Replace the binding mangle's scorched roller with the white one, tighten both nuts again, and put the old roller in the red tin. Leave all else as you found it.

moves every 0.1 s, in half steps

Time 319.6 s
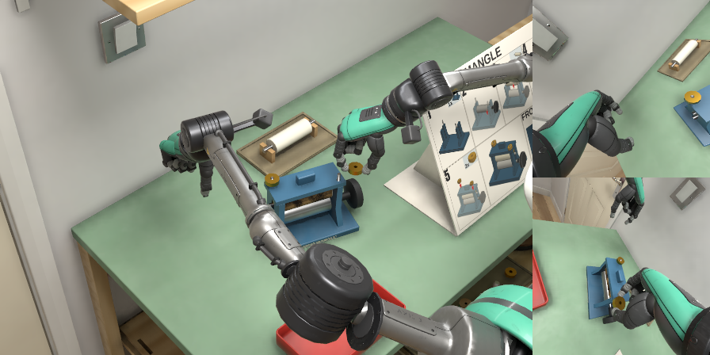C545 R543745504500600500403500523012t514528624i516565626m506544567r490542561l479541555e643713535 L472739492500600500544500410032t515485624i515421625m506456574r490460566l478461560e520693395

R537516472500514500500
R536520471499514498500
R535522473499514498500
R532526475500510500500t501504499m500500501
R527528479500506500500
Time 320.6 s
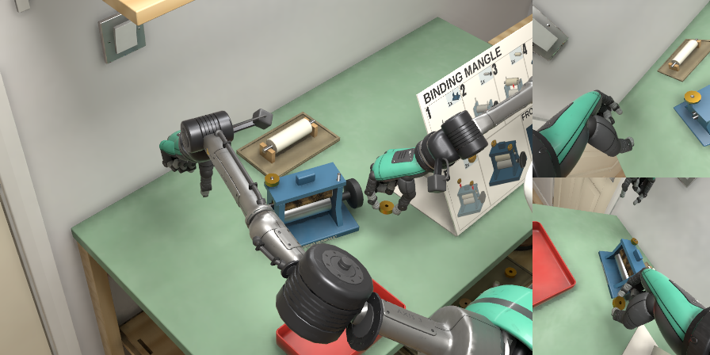C545 R557759493500600501407500536012t515528624i516565626m506544568r490542561l479541555e648716537 L472739492500600500544500410032t515485624i515421625m506456574r490460566l478461560e520693395

R515542491
R512542493
R507542493
R507540496
R506536499e504510502
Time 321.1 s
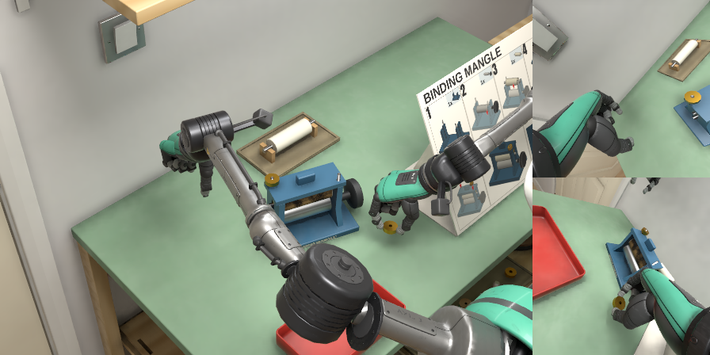C545 R560770491500600500407500536012t515528624i516565626m506544568r490542561l479541555e649721538 L472739492500600500544500410032t515485624i515421625m506456574r490460566l478461560e520693395

R503534501
R500530500
R499528498
R501526497t502504500
R502524499
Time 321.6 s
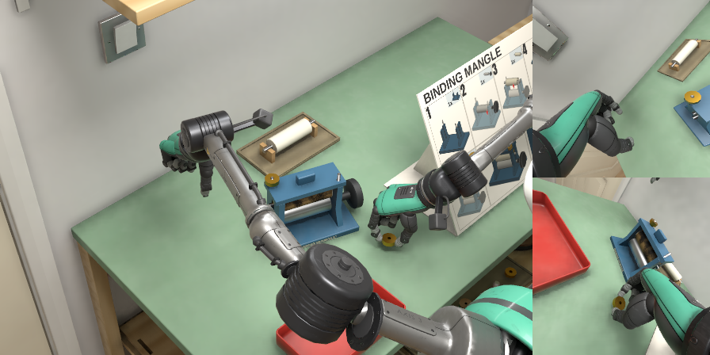C545 R560779491501600500407500536012t515528624i516565626m506544568r490542561l479541555e649724538 L472739492500600500544500410032t515485624i515421625m506456574r490460566l478461560e520693395

R500518500
R500510500
hold
hold
hold
R501500502
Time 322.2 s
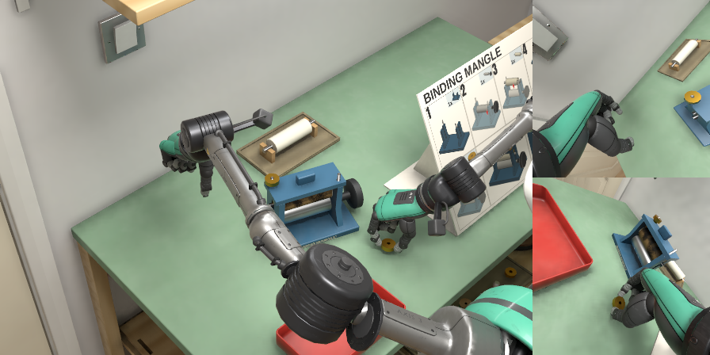C545 R560781491500600500407500536012t516528625i516565626m506544568r490542561l479541555e649726538 L472739492500600500544500410032t515485624i515421625m506456574r490460566l478461560e520693395

R501502502t499504499
R500504500
hold
R500502500
R500502500
